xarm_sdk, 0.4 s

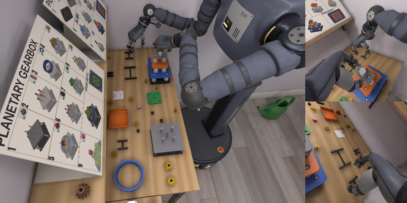R 411 -386 922, 0 0 -100, 94 34 0, 60, tips 15 9 124, 24 84 125, 6 84 126, -10 40 66, -21 39 59. L 307 -223 1026, -11 -33 -94, -76 64 -13, 38, tips 15 -20 124, 24 -73 125, 6 -73 125, -10 -40 66, -21 -39 60. Base. Camera 637 519 1710, -20 -53 -83, -95 32 3
right.set_servo_cartesian([411.0, -386.1, 922.2, 180.0, 0.0, 109.8])
right.set_gripper_position(532)
right.move_thumb(14.9, 8.9, 124.5)
right.move_index(24.1, 84.1, 125.4)
right.move_middle(5.8, 83.9, 125.6)
right.move_ring(-9.8, 40.2, 66.3)
right.move_little(-21.1, 39.3, 59.4)
left.set_servo_cartesian([306.8, -222.8, 1026.0, -172.1, -18.7, -132.6])
left.set_gripper_position(340)
left.move_thumb(15.1, -20.0, 124.1)
left.move_index(24.2, -73.4, 125.2)
left.move_middle(6.1, -73.5, 125.2)
left.move_ring(-10.0, -40.4, 65.8)
left.move_little(-21.5, -38.8, 59.5)
base.move(0.0, 0.0, 0.0)

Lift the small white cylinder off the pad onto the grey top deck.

right.set_servo_cartesian([410.7, -385.6, 922.5, 180.0, 0.0, 109.8])
right.set_gripper_position(533)
right.move_thumb(15.0, 8.2, 124.4)
right.move_index(24.0, 84.2, 125.4)
right.move_middle(5.9, 84.1, 125.7)
right.move_ring(-9.9, 39.9, 66.1)
right.move_little(-21.7, 39.5, 58.9)
left.set_servo_cartesian([281.6, -121.4, 1041.4, -178.8, -3.5, -119.3])
left.move_thumb(15.2, -20.1, 124.1)
left.move_index(24.2, -72.7, 125.1)
left.move_ring(-10.0, -40.4, 65.7)
left.move_little(-21.1, -38.8, 59.3)
